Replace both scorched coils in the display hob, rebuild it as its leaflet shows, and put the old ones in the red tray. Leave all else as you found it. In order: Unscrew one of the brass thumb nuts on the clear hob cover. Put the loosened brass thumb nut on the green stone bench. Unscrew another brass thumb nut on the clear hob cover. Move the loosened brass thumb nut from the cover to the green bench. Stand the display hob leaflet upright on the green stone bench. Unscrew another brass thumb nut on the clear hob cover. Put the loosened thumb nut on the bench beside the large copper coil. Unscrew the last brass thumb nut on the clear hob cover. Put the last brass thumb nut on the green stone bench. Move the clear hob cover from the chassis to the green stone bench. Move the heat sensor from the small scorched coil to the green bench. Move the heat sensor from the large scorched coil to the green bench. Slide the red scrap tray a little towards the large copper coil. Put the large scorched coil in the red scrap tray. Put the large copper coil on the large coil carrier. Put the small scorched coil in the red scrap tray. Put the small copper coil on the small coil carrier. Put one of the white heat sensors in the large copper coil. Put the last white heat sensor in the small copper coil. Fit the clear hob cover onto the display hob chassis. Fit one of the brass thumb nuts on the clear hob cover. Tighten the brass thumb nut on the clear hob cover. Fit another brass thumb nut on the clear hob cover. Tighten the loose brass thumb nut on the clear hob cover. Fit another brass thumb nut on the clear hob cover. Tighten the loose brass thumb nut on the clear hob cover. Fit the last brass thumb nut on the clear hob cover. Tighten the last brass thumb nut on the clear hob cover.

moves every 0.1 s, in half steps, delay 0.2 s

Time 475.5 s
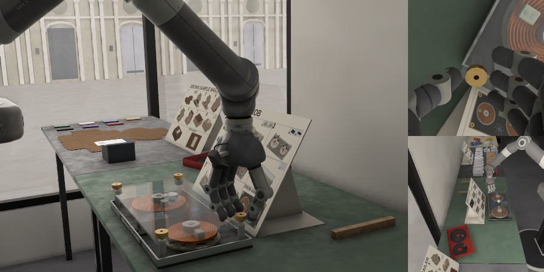C510 R517582494500600499415501552033t500471676i530526678m500527678r470527678e443448489

hold
R500500500t500503500i500497500m500497500r500497500
Rt500510500i500491500m500490500r500495500
Ri500496500m500495500r500495500
Rt500504500i500496500m500499500r500495500
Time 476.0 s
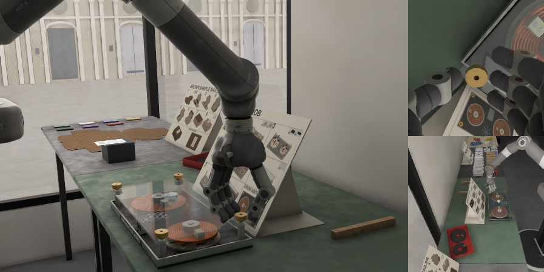C510 R517582494500600499413500549030t500472675i530525678m500525678r470525678e443448489

Rt500498500i500496500m500500499r500495500
Rt500504499i500499500m500496499r500499500
R499500502t500512496i500497499m500492498r500497498
Rt500519493i500494497m500489497r500494497
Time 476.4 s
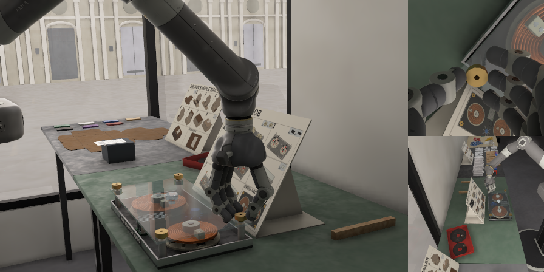C510 R517582494500600499413500549025t500475676i530518678m500524678r470519678e443448489

R499500502500506500500t500520492i500493497m500488496r500493497
R497500501500542500500i500494498m500486496
R496500503500586500500
R496500503500608500500m500484495r500498500
